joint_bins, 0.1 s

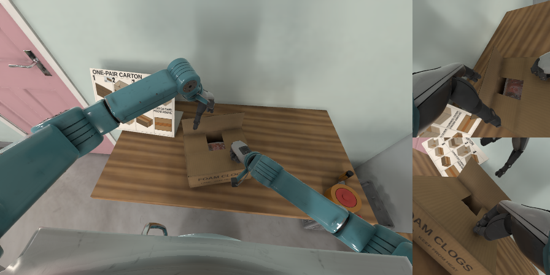R joints 18 27 -53 103 -3 -51 45, 438 -84 927, 21 7 -98, 92 33 22, 0, tips 15 49 122, 22 46 124, 7 49 124. L joints 62 17 -66 81 45 -75 32, 526 46 1056, -16 7 -99, -90 41 17, 96, tips 15 12 123, 21 -106 124, 4 -107 125. Torso joints 477. Base. Head 4 54. Camera 96 5 1525, 59 4 -81, 7 -100 0

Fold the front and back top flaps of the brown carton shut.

128 128 128 128 128 128 128 0 128 128 128 128 128 128 128 128 128 124 126 126 123 124 133 130 255 128 128 128 128 128 128 128 128 128 128 128 128 128 128 128
